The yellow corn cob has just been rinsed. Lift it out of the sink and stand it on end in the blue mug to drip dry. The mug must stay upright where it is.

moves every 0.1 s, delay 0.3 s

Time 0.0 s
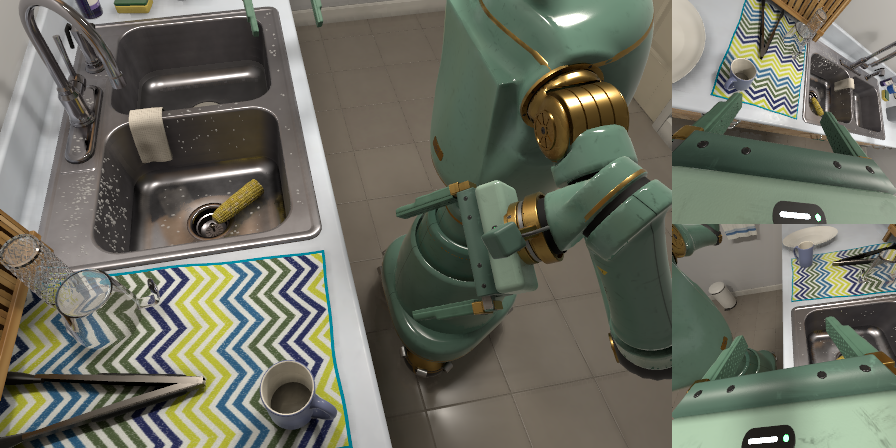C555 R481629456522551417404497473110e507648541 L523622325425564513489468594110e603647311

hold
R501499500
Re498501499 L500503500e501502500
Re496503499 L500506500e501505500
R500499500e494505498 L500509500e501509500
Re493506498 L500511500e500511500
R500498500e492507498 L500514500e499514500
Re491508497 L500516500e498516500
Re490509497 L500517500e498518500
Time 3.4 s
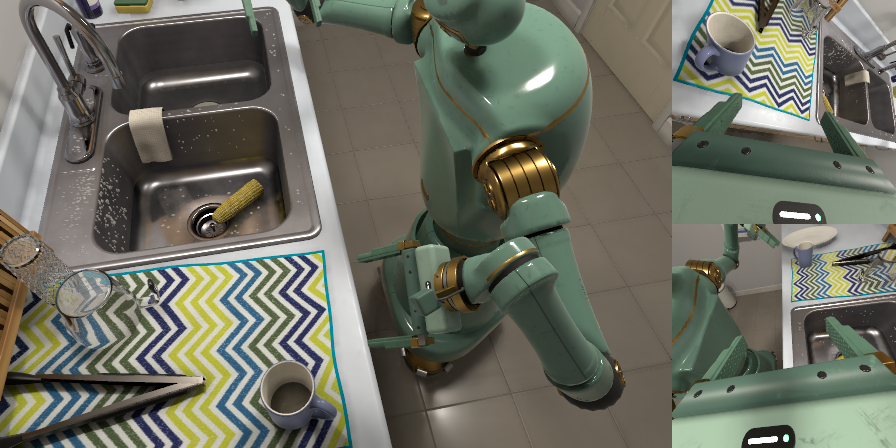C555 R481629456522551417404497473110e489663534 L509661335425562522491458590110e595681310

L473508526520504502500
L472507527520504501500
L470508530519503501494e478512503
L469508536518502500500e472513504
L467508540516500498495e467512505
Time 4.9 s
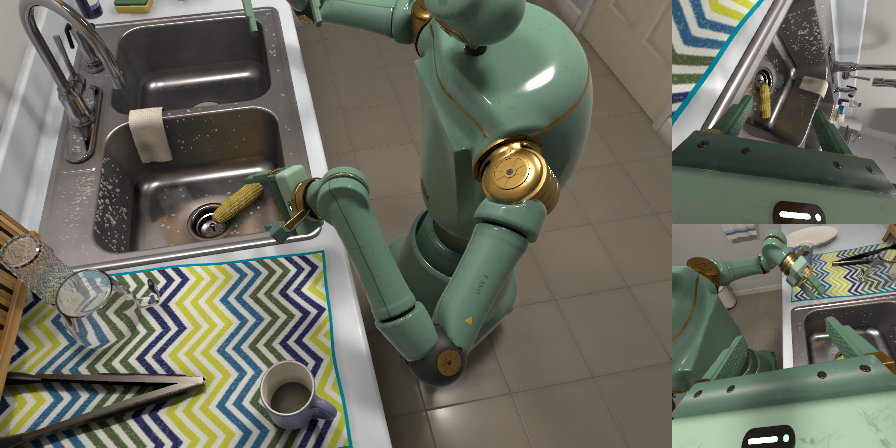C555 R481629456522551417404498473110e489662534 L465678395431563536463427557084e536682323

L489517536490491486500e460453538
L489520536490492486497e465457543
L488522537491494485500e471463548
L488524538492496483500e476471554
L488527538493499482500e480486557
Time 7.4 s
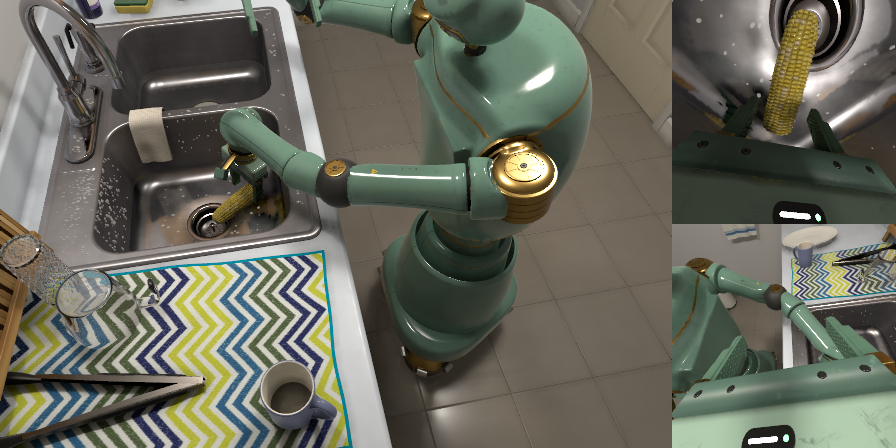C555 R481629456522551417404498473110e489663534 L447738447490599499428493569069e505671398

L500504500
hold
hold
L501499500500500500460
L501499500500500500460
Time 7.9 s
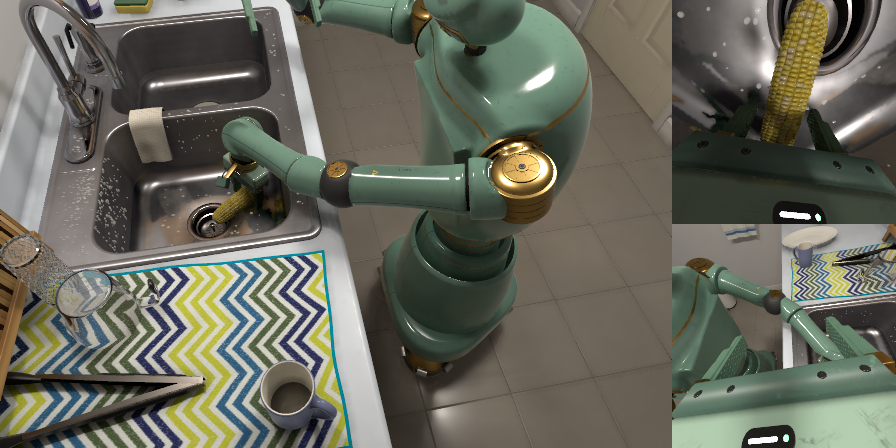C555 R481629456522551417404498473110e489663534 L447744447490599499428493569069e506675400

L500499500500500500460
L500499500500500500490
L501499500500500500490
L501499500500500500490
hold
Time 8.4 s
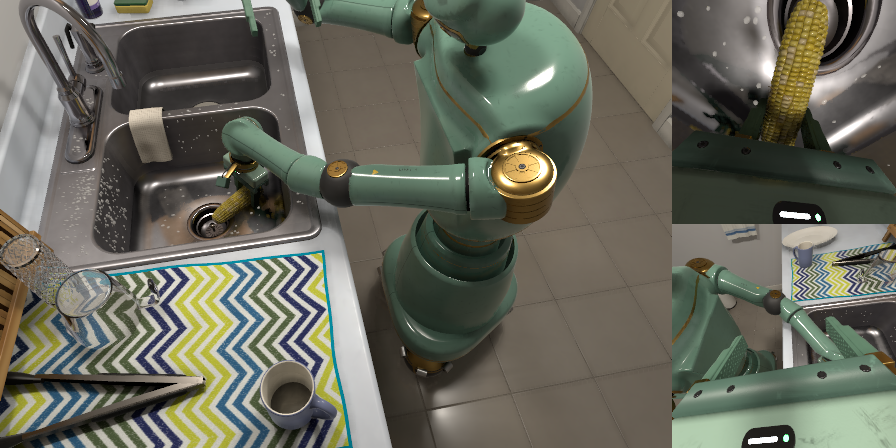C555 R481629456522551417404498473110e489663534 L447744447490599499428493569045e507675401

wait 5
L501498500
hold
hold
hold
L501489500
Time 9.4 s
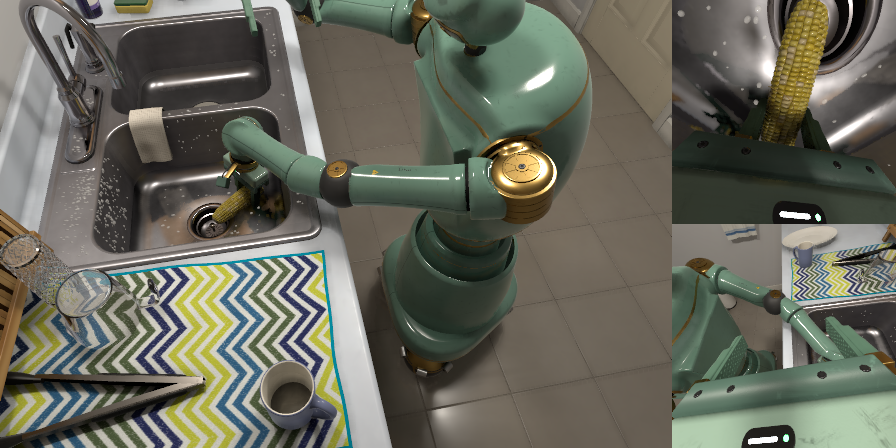C555 R481629456522551417404498473110e489663534 L447744447490600500428493569045e506675400

L502479500
L502468499
L503460498
L503453497501499501500
L503450496502497502500
L503449494504494504500
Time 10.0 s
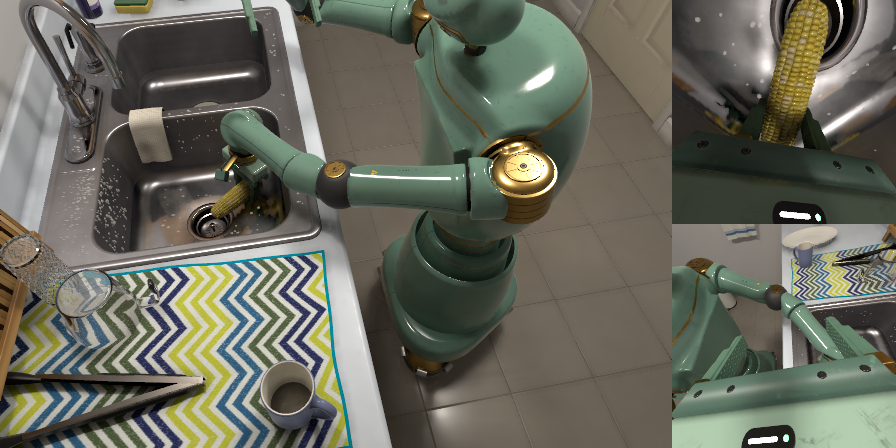C555 R481629456522551417404498473110e489663534 L448733447490599499428493569045e504668395

L503450493506491506500e497482472
L503454491507489506500
L502460490508489506500
L502468491507490506500
L502476493505492505500
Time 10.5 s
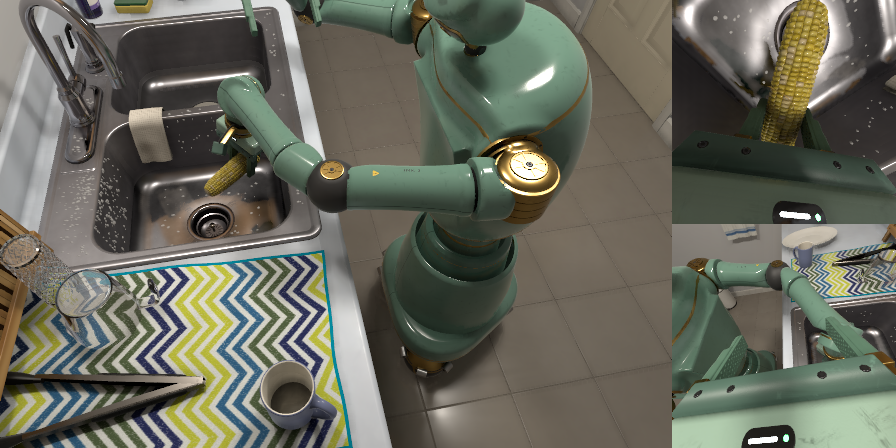C555 R481629456522551417404498473110e489663534 L449707444482598505422482560045e502656381

L501486496503496502500
hold
hold
hold
hold
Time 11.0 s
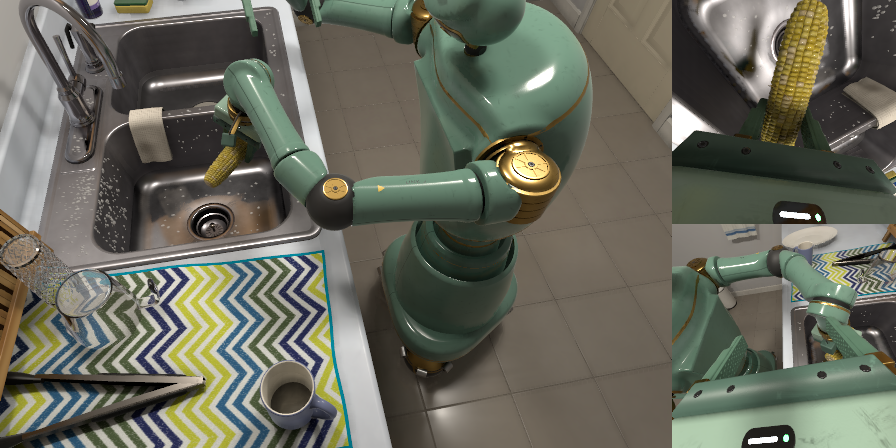C555 R481629456522551417404498473110e489663534 L449695440474596512417471547045e502653373

hold
L503485494501498501500
L504470487504496502500
L505462481508493504500
L506460478511491505500
L506461475513489505500
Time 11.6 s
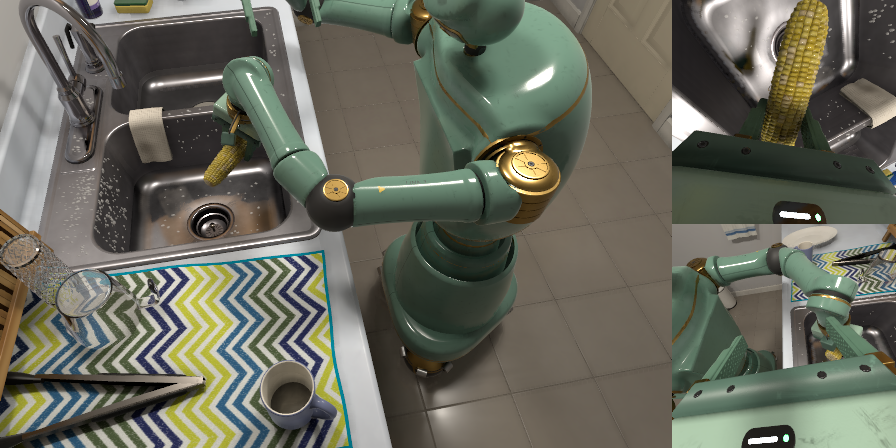C555 R481629456522551417404498473110e489663534 L450691438473595513416470545045e503653372

L507463473514489505500
L508466470514489505500
L508468468514489504500
L508470465515489503500
L509471463516490503500
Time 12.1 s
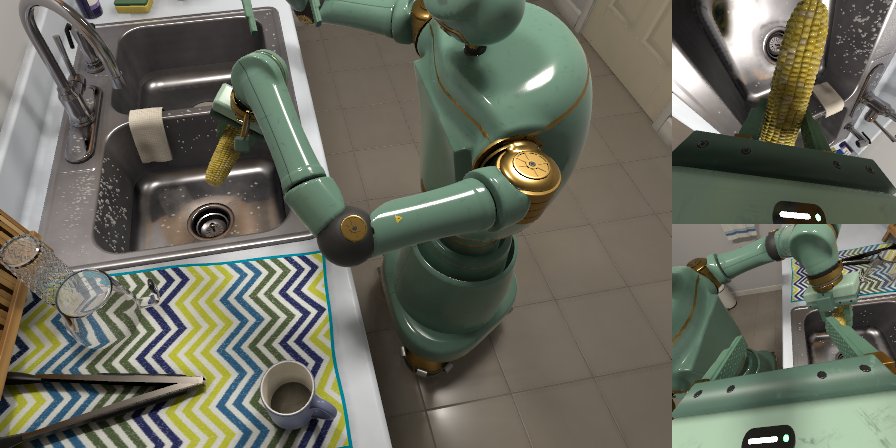C555 R481629456522551417404498473110e489663534 L453669423459586529413453517045e509650350

L510473460516491503500
L511475458515491502500
L512478456516491502500
L512480455517492502500
L512482453517492501500
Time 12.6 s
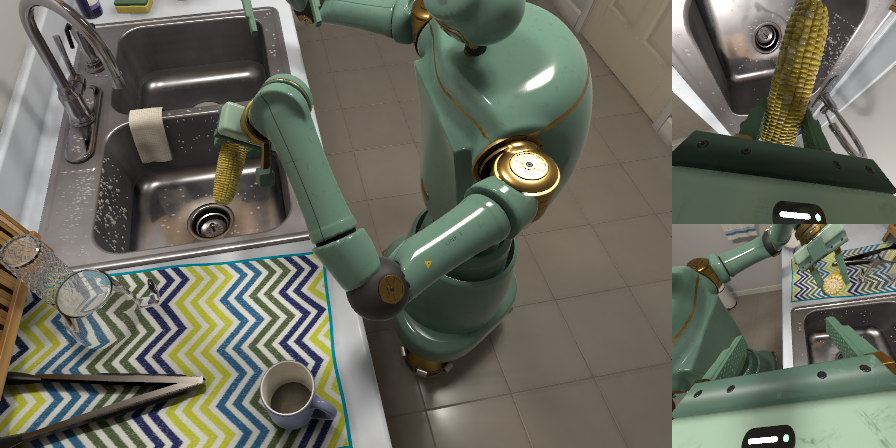C555 R481629456522551417404498473110e489663534 L457655405449575543415448489045e518655334

L513483451516493500500
L514485451516493500500e532519480
L513487450517494501500
L513490450517494500500
R501500500 L514491450517495499500
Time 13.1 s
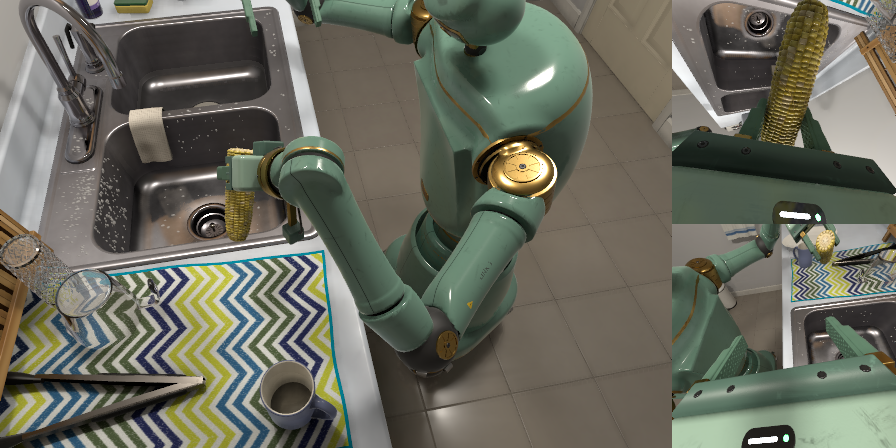C555 R481629456522551417404498473110e489663534 L464644377440556556420456458045e538666317

L514493450517496499500
L514494449517496500500
L514496449518496499500
L514497449518497499500e520511496
L514498449518498499500e515509498
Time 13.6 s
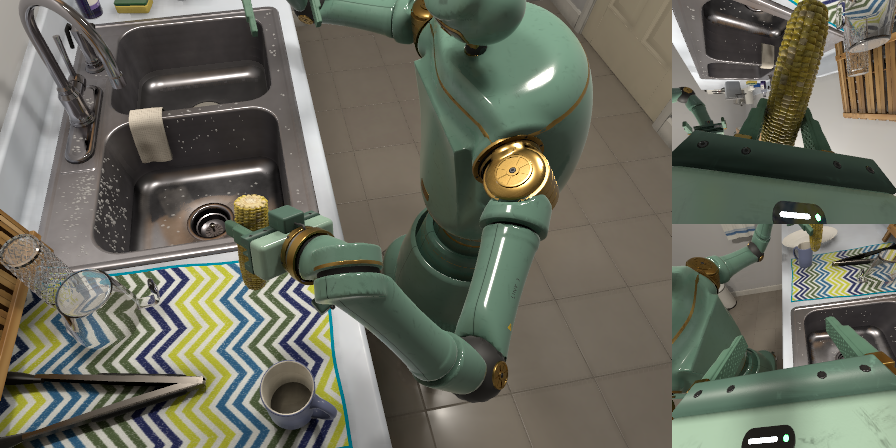C555 R481629456522551417404498473110e489663534 L471640352435539565424472441045e552672311

L513500449517498498500e513505498
L514502451514499498500e511499497
L513503455509499499500
L510504463505499500500
L508503474
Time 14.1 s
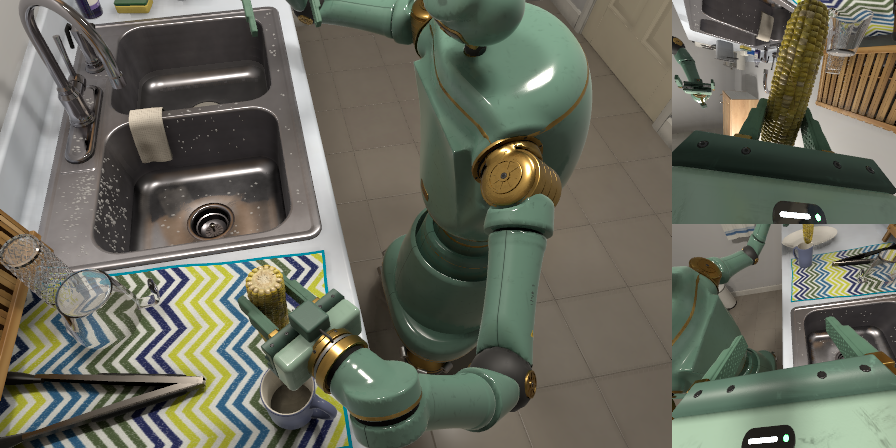C555 R481629456522551417404498473110e489663534 L479640321432518572427497432045e564677308

L504502486
hold
hold
hold
hold
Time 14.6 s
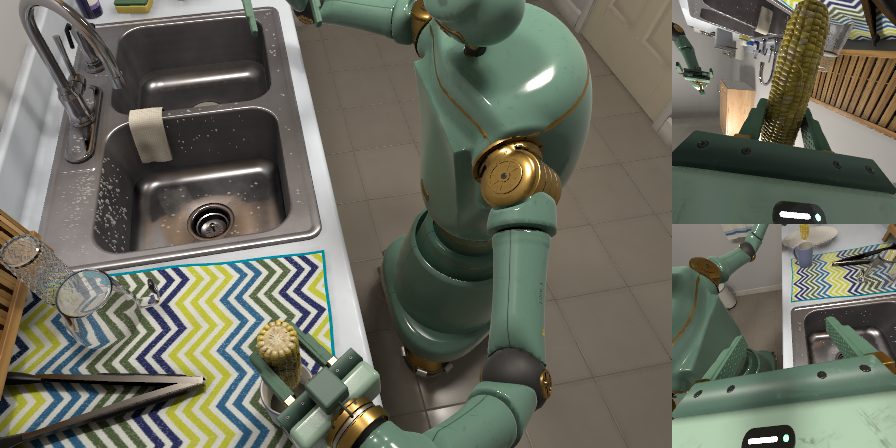C555 R481629456522551417404498473110e489663534 L482642309432515572427500431045e567674307

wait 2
L500504499501500501500
L500511498
L499516498501500501500
L500519499501500501500
L500523500
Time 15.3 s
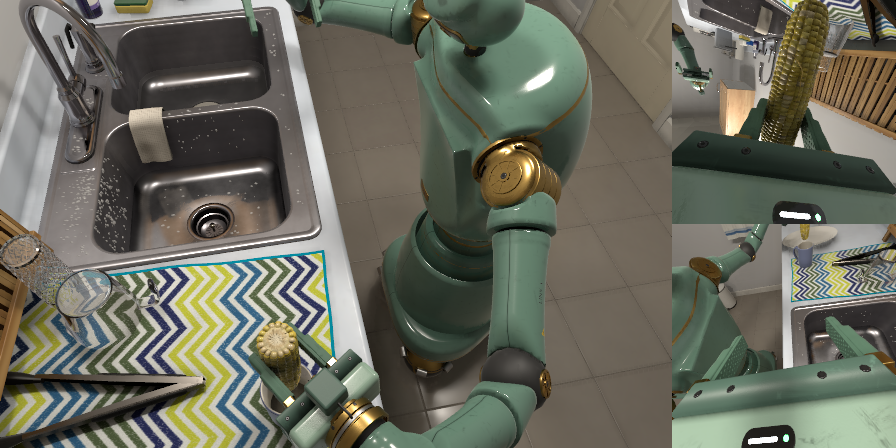C555 R481629456522551417404498473110e489663534 L482643309432514572428500431045e567675307

L501525500
L501526500
L500526501500501500500e502515506
L500524501
L500522501
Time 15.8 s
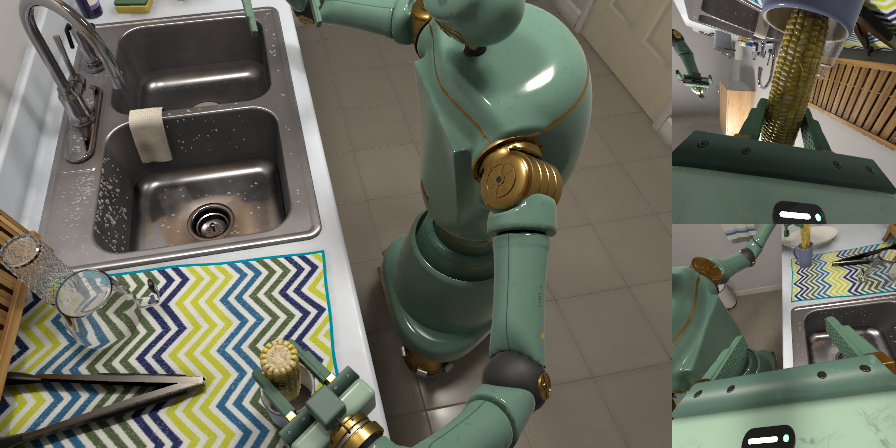C555 R481629456522551417404498473110e489663534 L481656308431512572428500431045e570682309

L501518501
L501514500
L500509500
L500506500
hold
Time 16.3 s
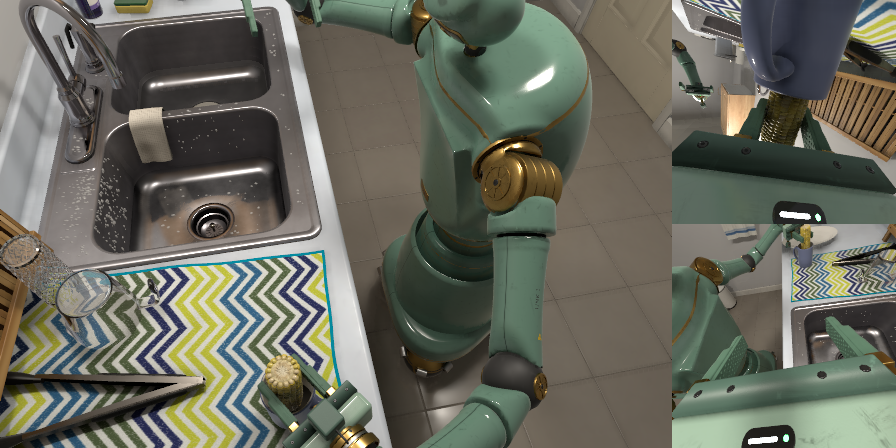C555 R481629456522551417404498473110e489663534 L481667308432512572427500431045e571687311

L501501501
L501500501
hold
hold
L500500500500500500540
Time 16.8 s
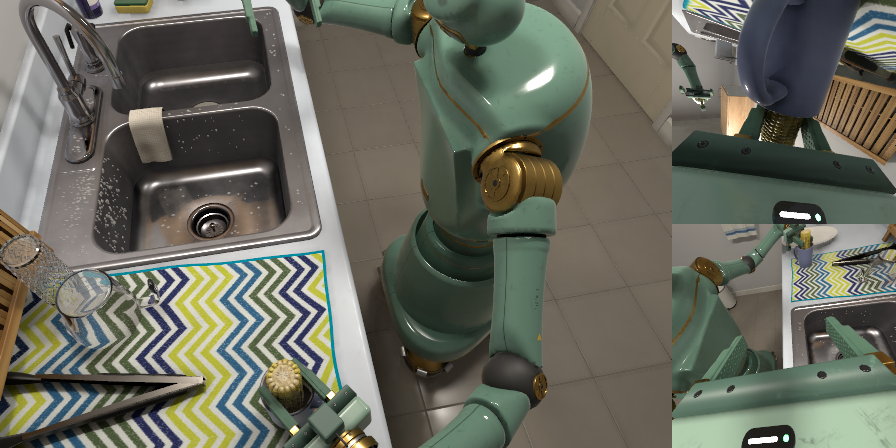C555 R481629456522551417404498473110e489663534 L481671308432512572427500431045e572688311

L500500500500500500540
L501500500500500500540
L501500500500500500513
hold
hold
L502498499
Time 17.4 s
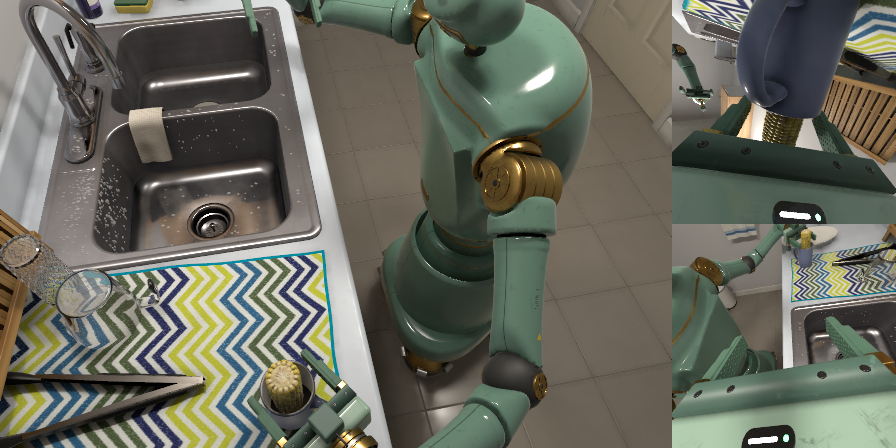C555 R481629456522551417404498473110e489663534 L481671308432512572427500431090e572688311

L510495491
L520491481
L528484473
L530477470
L529469471
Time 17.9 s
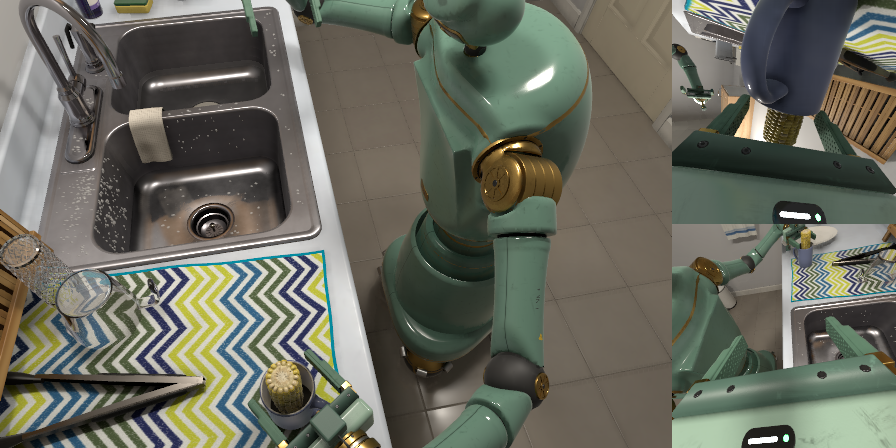C555 R481629456522551417404498473110e489663534 L484670305432512572427500431090e574686310

L525464475
L518465482
L512472489
L506484495
hold
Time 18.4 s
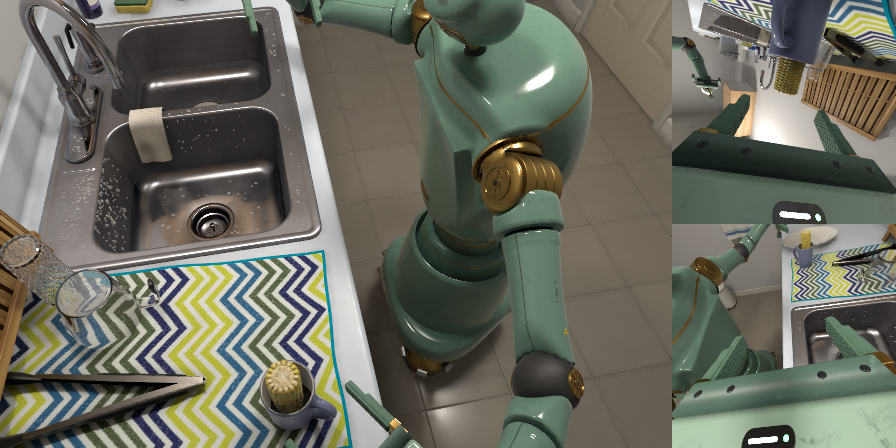C555 R481629456522551417404498473110e489663534 L497657291432512572427500431090e578672305

hold
hold
hold
hold
L500500501
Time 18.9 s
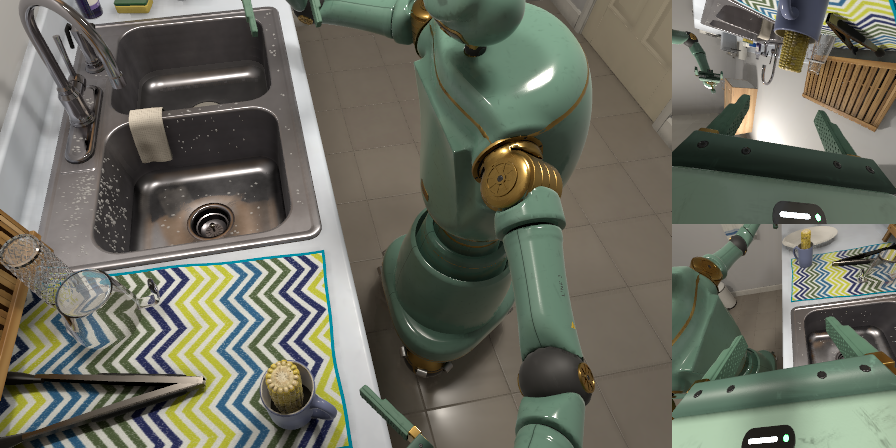C555 R481629456522551417404498473110e489663534 L500650288432513572427500432090e577666304

hold
hold
hold
hold
hold
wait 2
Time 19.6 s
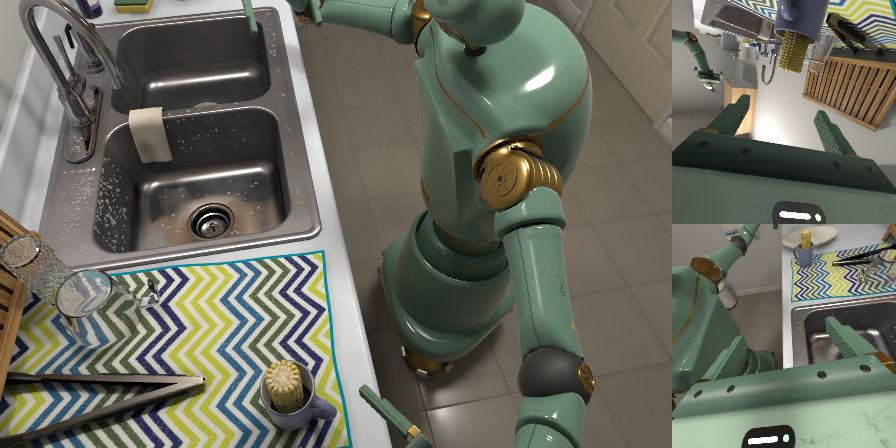C555 R481629456522551417404498473110e489663534 L500650288432513572427500432090e577666304

hold
hold
hold
hold
hold
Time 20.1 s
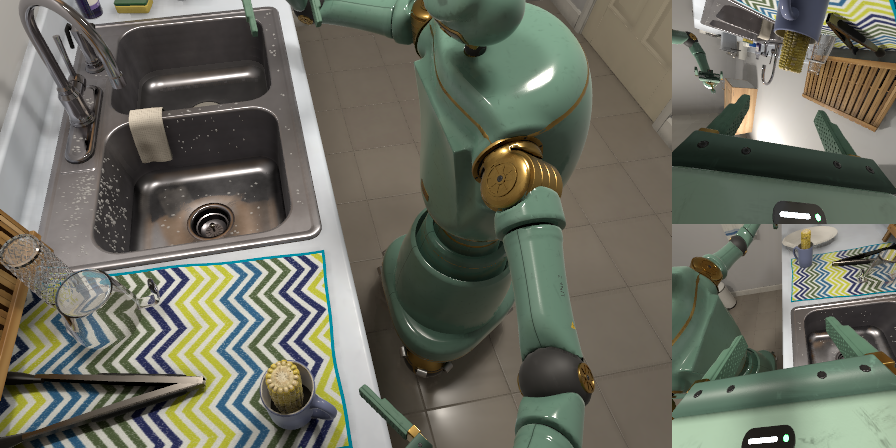C555 R481629456522551417404498473110e489663534 L500650288432513572427500432090e577666304

done
